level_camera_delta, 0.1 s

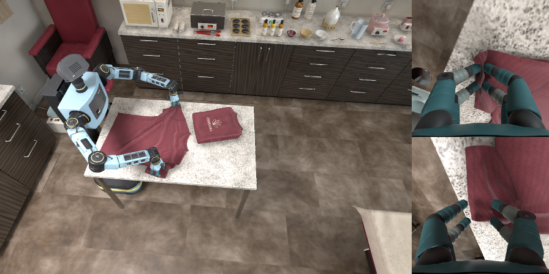R -300 1487 730, 0 100 0, 33 0 94, 39, tips 19 -29 131, 19 27 131, -19 27 131, -19 -27 130. L -239 1517 1343, 0 100 0, 44 0 -90, 1, tips 19 11 129, 19 -6 127, -19 -8 128, -19 9 128. Base. Camera 1540, 1 83 56, 100 -1 0

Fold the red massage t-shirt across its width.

R495523498500499500505t500499501i500504501m500504501r500497501 L500500500500500500499t500484492i500522487m500525485r500475485 B500500500
